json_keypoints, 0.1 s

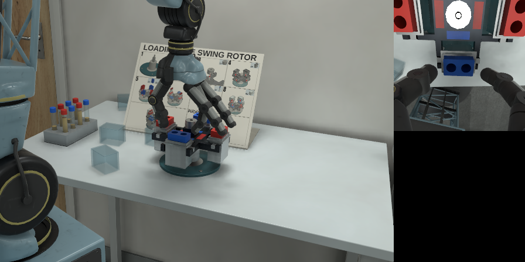R 525 38 146, 1 0 -100, 30 -96 0, 64, tips 0 -45 176, 30 124 157, 0 43 178, -30 125 157. Base. Camera -213 -663 514, 70 61 -36, 67 -74 3
{"arm": {"points": [524.5, 38.6, 266.0, 512.9, 78.7, 145.8, 537.8, -1.8, 146.1], "thumb": [0.0, -45.1, 175.6], "index": [30.3, 124.2, 157.0], "middle": [0.0, 42.5, 177.7], "ring": [-30.3, 124.6, 156.5]}, "base": [0.0, 0.0, 0.000]}

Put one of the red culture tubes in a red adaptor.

{"arm": {"points": [524.7, 38.2, 270.8, 512.9, 78.5, 150.7, 537.9, -2.4, 151.0], "thumb": [0.0, -45.0, 175.7], "index": [30.3, 123.9, 157.5], "middle": [0.0, 42.9, 177.7], "ring": [-30.3, 123.8, 157.0]}}
